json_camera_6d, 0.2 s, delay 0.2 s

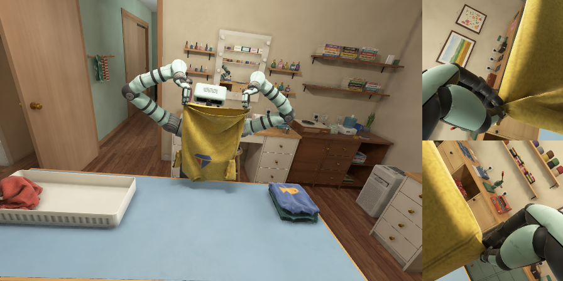R -127 -181 909, -8 99 10, 48 12 -87, 0, tips 10 36 104, 18 46 106, 3 42 104. L 177 -162 948, -7 100 -5, 54 7 84, 0, tips 14 -38 101, 17 -50 104, 4 -49 104. Base. Camera 1514, 11 -91 -41
{"right": {"position": [-0.127, -0.181, 0.909], "rotation": [0.875, 0.028, 0.483, 0.477, 0.125, -0.870], "gripper": 0.000, "thumb": [0.010, 0.036, 0.104], "index": [0.018, 0.046, 0.106], "middle": [0.003, 0.042, 0.104]}, "left": {"position": [0.177, -0.162, 0.948], "rotation": [-0.838, -0.031, 0.545, 0.542, 0.074, 0.837], "gripper": 0.000, "thumb": [0.014, -0.038, 0.101], "index": [0.017, -0.050, 0.104], "middle": [0.004, -0.049, 0.104]}, "base": [0.000, 0.000, 0.000]}

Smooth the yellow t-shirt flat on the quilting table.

{"right": {"position": [-0.128, -0.219, 0.938], "rotation": [0.875, 0.033, 0.483, 0.478, 0.103, -0.872], "gripper": 0.001, "thumb": [0.014, 0.044, 0.101], "index": [0.017, 0.036, 0.102], "middle": [0.003, 0.040, 0.104]}, "left": {"position": [0.175, -0.200, 0.978], "rotation": [-0.839, -0.016, 0.545, 0.541, 0.092, 0.836], "gripper": 0.000, "thumb": [0.015, -0.048, 0.097], "index": [0.017, -0.041, 0.101], "middle": [0.004, -0.044, 0.102]}, "base": [0.000, 0.000, 0.000]}
